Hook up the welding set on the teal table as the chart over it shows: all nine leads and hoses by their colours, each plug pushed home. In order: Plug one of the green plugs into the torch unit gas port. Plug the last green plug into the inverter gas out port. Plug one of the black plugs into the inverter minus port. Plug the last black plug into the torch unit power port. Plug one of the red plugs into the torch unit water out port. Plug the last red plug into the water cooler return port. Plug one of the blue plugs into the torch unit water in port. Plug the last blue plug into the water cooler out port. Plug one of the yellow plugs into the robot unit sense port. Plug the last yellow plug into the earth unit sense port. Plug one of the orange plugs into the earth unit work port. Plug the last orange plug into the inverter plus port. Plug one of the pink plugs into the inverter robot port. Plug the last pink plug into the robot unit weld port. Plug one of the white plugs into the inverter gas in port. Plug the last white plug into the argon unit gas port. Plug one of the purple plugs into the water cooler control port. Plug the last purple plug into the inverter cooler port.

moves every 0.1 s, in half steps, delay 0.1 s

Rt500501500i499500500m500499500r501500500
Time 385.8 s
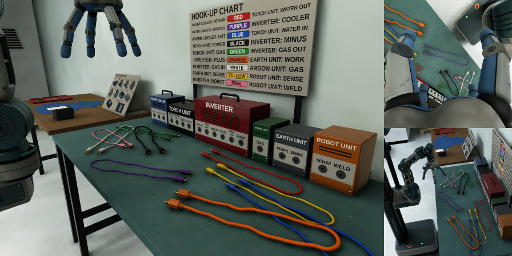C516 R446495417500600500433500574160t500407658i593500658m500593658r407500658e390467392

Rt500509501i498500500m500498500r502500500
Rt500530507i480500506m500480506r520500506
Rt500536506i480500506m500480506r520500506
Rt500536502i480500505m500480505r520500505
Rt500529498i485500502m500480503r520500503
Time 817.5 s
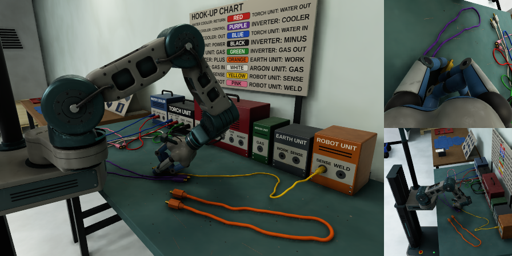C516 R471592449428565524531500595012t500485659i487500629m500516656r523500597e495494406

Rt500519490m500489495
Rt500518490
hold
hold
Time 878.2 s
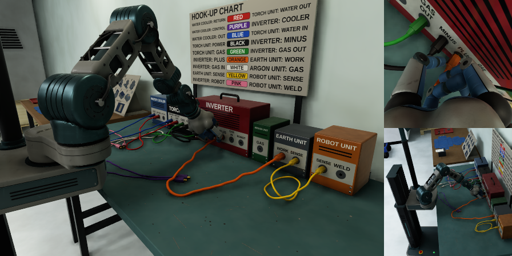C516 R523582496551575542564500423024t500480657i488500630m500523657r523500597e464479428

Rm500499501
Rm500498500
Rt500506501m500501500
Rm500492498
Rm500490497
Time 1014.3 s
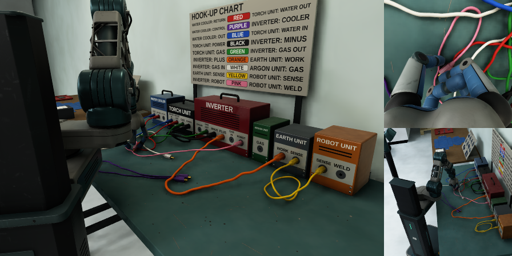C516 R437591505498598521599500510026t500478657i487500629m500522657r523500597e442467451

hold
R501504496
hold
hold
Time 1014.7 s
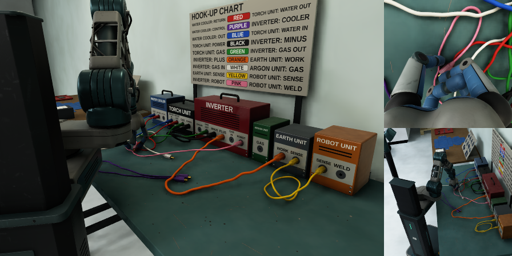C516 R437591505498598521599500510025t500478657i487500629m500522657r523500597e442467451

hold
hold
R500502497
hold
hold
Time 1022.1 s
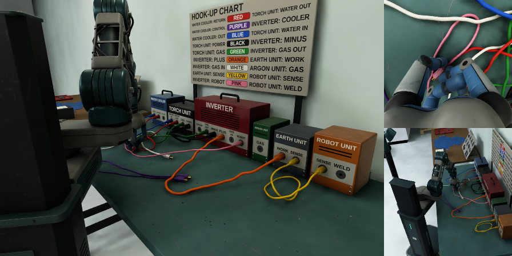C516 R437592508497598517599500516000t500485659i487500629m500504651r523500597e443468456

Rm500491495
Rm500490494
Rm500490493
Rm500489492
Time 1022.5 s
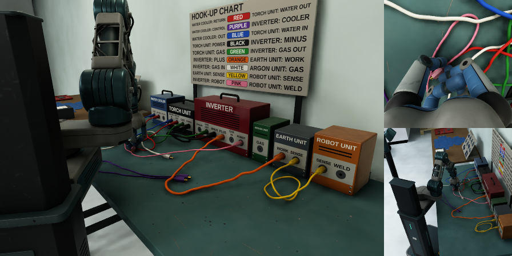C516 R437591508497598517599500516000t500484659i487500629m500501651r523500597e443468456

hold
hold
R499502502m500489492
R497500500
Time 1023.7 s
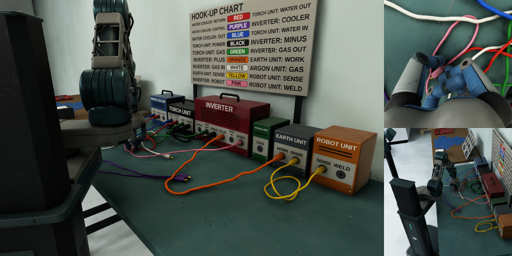C516 R437591508497598517599500516008t500477658i487500629m500504651r523500597e443468456

Rt500499501m500509503
Rt500502501m500511505
Rm500512505
Rt500503500m500509504
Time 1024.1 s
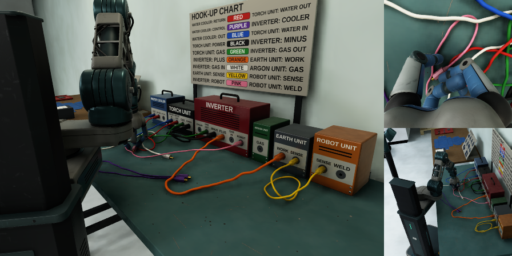C516 R437591508497598517599500516021t500473659i487500629m500513654r523500597e443468456

Rt500504499
Rt500502499
Rt500501499
hold
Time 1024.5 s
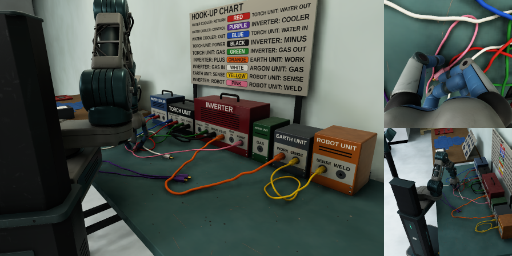C516 R437591508497598517599500516025t500477658i487500629m500521657r523500597e443468456

R500500497
Rt500501500
R501500496
R500500497
hold
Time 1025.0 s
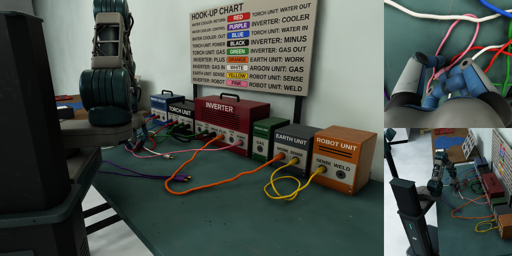C516 R437592508497598517599500516025t500478658i487500629m500522657r523500597e443468456

hold
hold
Rt500508501m500493499
hold
Rt500510499m500493499
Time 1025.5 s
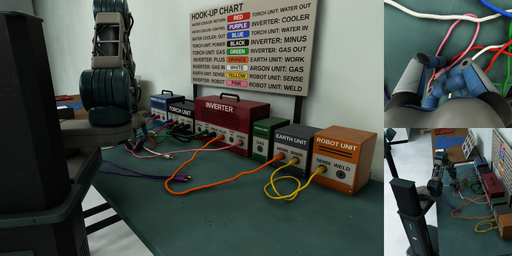C516 R437591508497598517599500516018t500482659i487500629m500519657r523500597e443468455

Rt500512496m500492498
Rt500509497m500492497
Rm500491496
Rm500491496
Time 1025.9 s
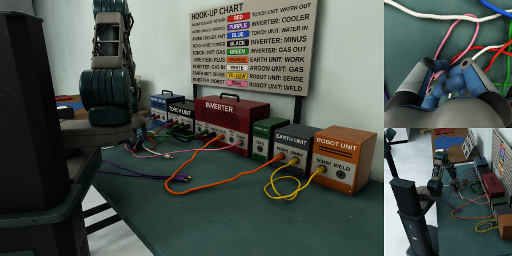C516 R437591508497598517599500516002t500492657i487500629m500513656r523500597e443468455

Rt500504498
hold
Rt500505497
Rt500505496
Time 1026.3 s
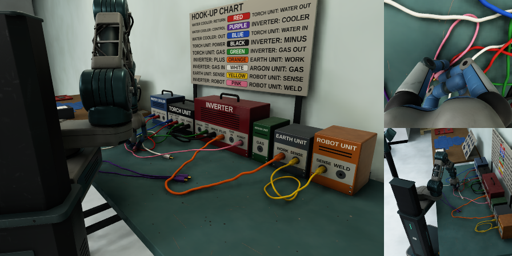C516 R437591508497598517599500516002t500492657i487500629m500513656r523500597e443468455

hold
hold
hold
hold
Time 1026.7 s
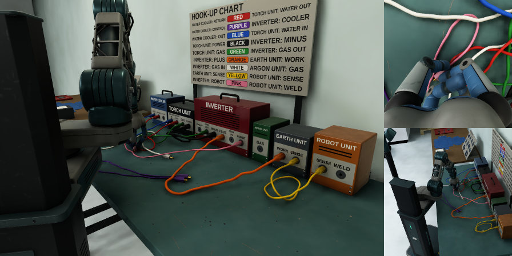C516 R437591508497598517599500516000t500493655i487500629m500512656r523500597e443468455

hold
R501492498
R500484497
R501480493t500497503
R502480489
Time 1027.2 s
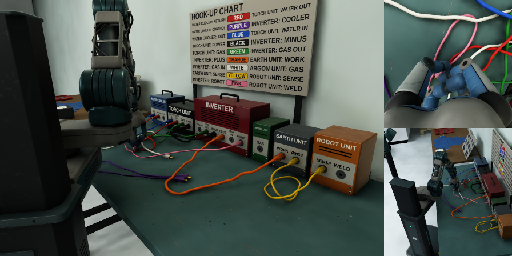C516 R437589507497598517599500516000t500495654i487500629m500509655r523500597e443467454

R503480487t500498501
R501488490m500496498
hold
R500500500t500501500
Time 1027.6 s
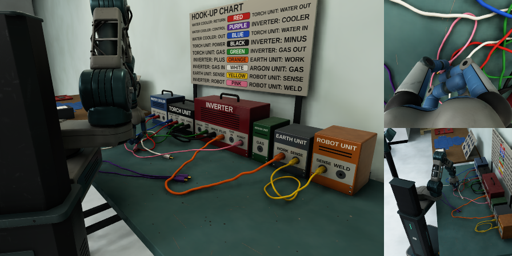C516 R437586505497598518599500516000t500491657i487500629m500507654r523500597e443464450

hold
R500500500t500498501m500504503
hold
Rt500498500
hold
Rm500501501
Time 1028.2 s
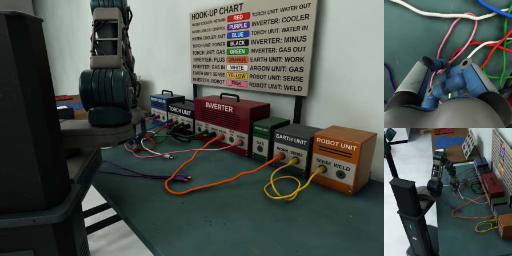C516 R437586505497598517599500516004t500489657i487500629m500512658r523500597e443464450

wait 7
R500496500
hold
hold
hold
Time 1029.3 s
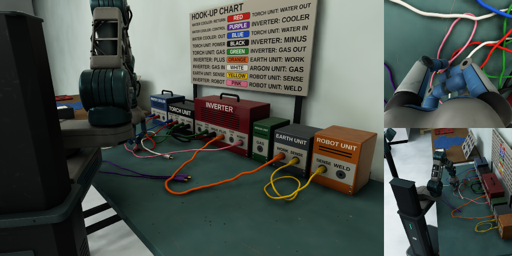C516 R437586505497598517599500516004t500489657i487500629m500512658r523500597e443464450

R503504490502502501500
R507508482503504500500
R507512482504504501500
R505514488504504501500
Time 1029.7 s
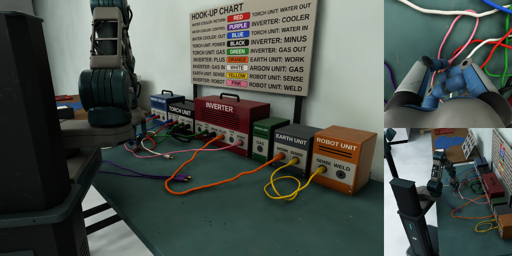C516 R438587503497598519599500514004t500489657i487500629m500512658r523500597e444464449

R504516493503504500500
R501514496
R498510499
R501504498
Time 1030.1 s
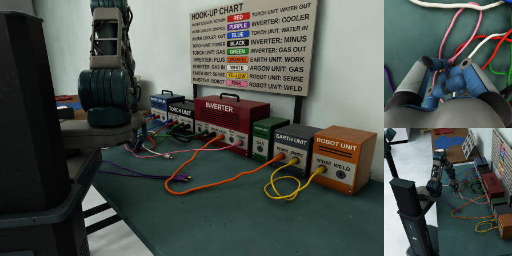C516 R439590501498598520599500512004t500489657i487500629m500512658r523500597e444465449

R502502491500494500500
R501502483500486500500t500499501
R501502477500482500500m500500499
R501502474500482500500
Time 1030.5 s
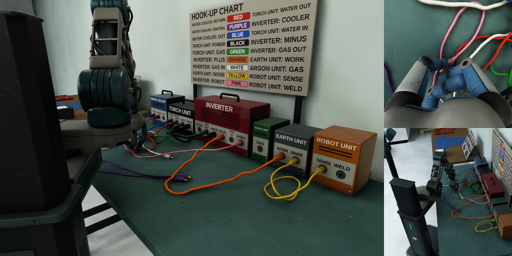C516 R439590500497598521599500516004t500488657i487500629m500512658r523500597e444465449

R502502476500482500500
R502500476500480500500t500501500m500499499
R507500477499476502500
R508500478499472502500
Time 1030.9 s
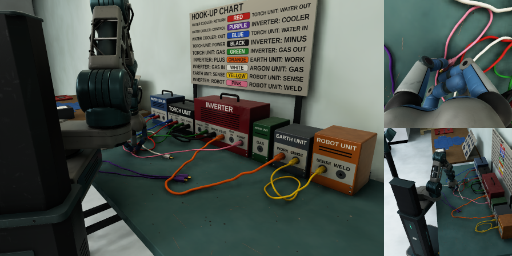C516 R439590495494598520596500530006t500488658i487500629m500513657r523500597e445464446

R511502481500468500500t500501499m500499501
R508502481500468500500t500501498m500497500
R511502481500468500500m500495500
R513502482498470499500t500501498
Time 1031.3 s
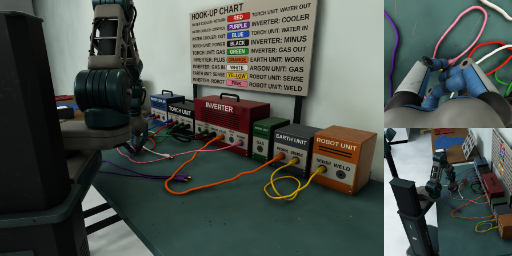C516 R441590491490598519587500550005t500488658i487500629m500512658r523500597e448463443

R516502493498476499500
R520502504500486500500t500503499m500499499
R524502512500490500500
R525502514500492500500t500501502m500504500
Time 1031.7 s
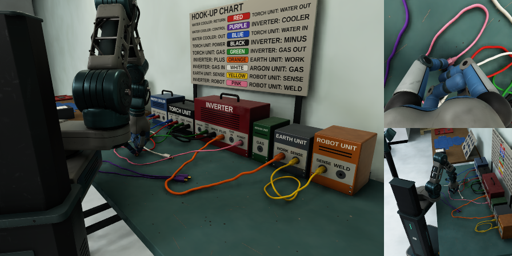C516 R444590489486598517576500564003t500488656i487500629m500510658r523500597e452464443

R517502511t500501503m500505500
Rm500505500
R503498503t500500501m500501499
R502494501498500499500t500499500m500498500
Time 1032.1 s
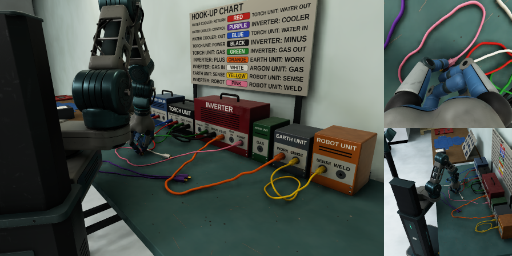C516 R447590491486598516574500567006t500489659i487500629m500515658r523500597e453464443

R500496503t500498498m500497500
R499496502500500500500t500497498
R499498502t500499499m500498500
Rt500501500
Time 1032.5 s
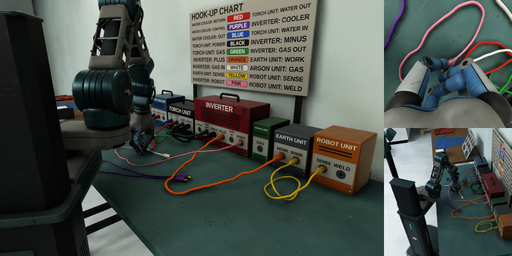C516 R447589491486598515574500567007t500487657i487500629m500513658r523500597e453464443

hold
hold
R500500500
R500502500
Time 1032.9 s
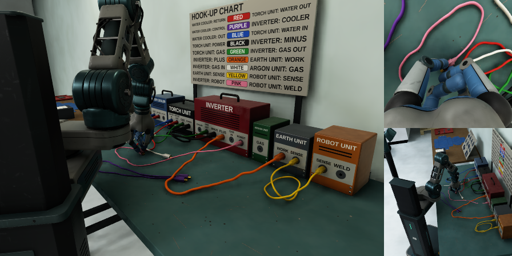C516 R447589491486598515574500567004t500488658i487500629m500512658r523500597e453464443

hold
hold
hold
Rt500492499m500505500
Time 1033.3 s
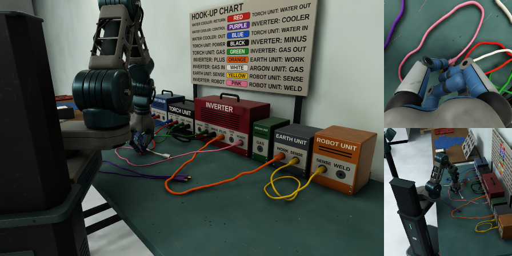C516 R447589491486598516574500567004t500489657i487500629m500512658r523500597e453464443

hold
Rt500491500m500505500
Rm500505500
Rm500506500
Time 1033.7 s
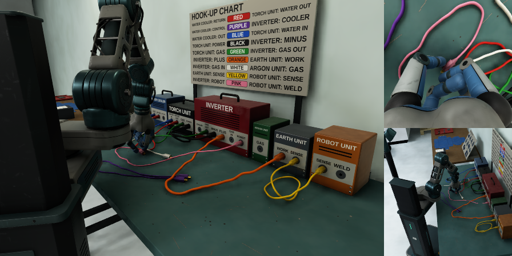C516 R447589491486598515574500567018t500480657i487500629m500516658r523500597e453464443

hold
hold
hold
hold
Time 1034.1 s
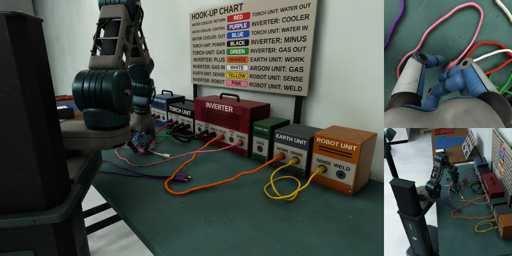C516 R447589491486598515574500567025t500478657i487500629m500522658r523500597e453464443

hold
Rt500508501m500495500
hold
Rt500509500m500495500
Rm500495500
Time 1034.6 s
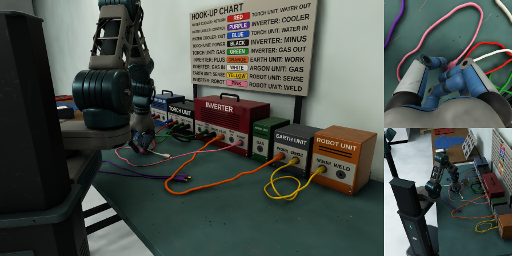C516 R447589491486598516574500567014t500485658i487500629m500518658r523500597e453464443

Rm500495500
Rm500495500
Rm500495500
Rm500495500
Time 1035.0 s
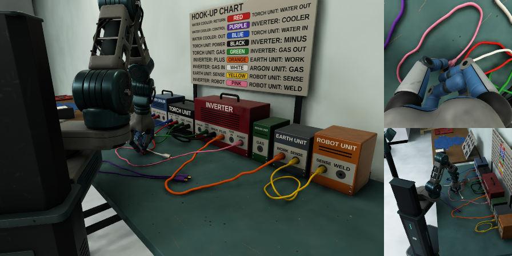C516 R447589491486598516574500567005t500489658i487500629m500512658r523500597e453464443

Rm500494499
Rm500496499
Rm500498499
Rm500503499
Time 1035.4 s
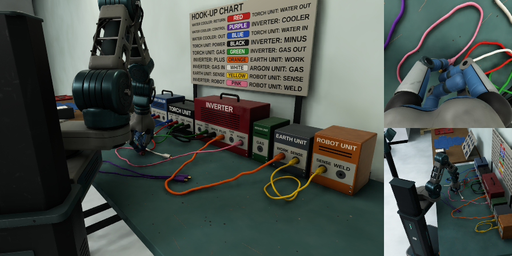C516 R447589491486598516574500567000t500489658i487500629m500508657r523500597e453464443

Rm500505500
Rm500505500
R506500505m500507501
R514502512m500506502
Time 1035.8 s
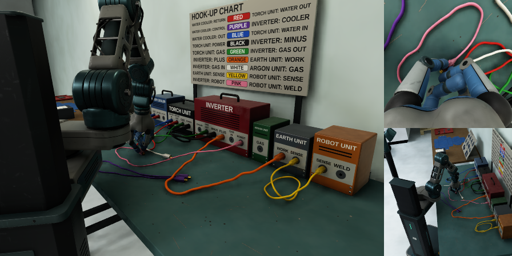C516 R447589491486598515574500567005t500489658i487500629m500512657r523500597e453464443

R514504512500502500500m500501501
R506508505m500497500
hold
Rm500495499
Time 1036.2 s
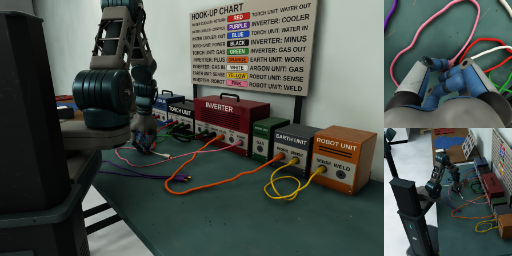C516 R449590493486598516575500566007t500488658i487500629m500514658r523500597e454465445

R498502493m500494499
R497502482
R496502473t500500499m500494499e498502477
R496502471t500501498m500494498e498498477
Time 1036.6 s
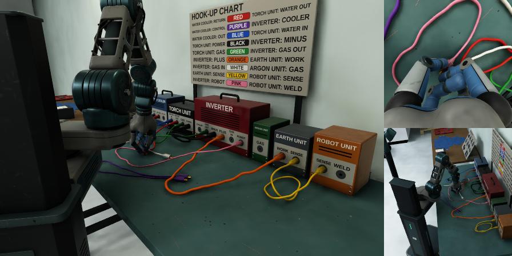C516 R449590490486598516575500566005t500487658i487500629m500512658r523500597e454465443

R498502469t500502498
R496502471t500504498m500495497
R497502479t500504499m500499498
R498502487
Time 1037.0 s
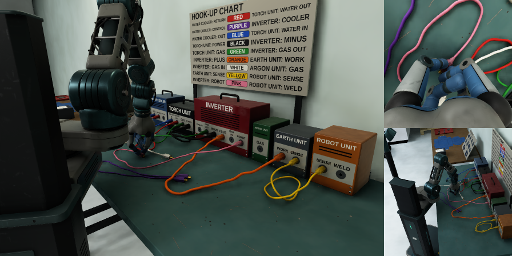C516 R448590485486598516575500566004t500488657i487500629m500511658r523500597e453464439

R500500497
R501496498
R501494498500498500500
Rt500498501m500499500
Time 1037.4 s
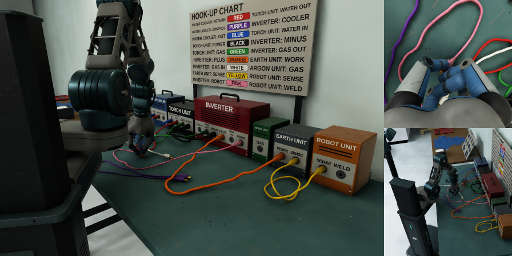C516 R448589484486598516575500566002t500490656i487500629m500511657r523500597e453463439

Rt500497502
Rm500501501
Rt500499500
Rt500492499m500505500
Rm500505500
